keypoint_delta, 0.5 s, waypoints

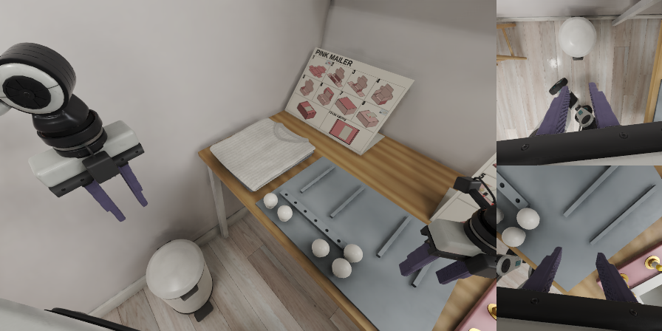R 373 483 146, 0 100 0, 98 0 -22, 62. L -236 364 233, 0 100 0, 69 0 72, 36. Base. Camera 588, 0 73 69, 100 0 0

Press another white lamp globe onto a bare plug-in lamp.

R403512564508499515488500486 L500500500500500500500500500 B500500500
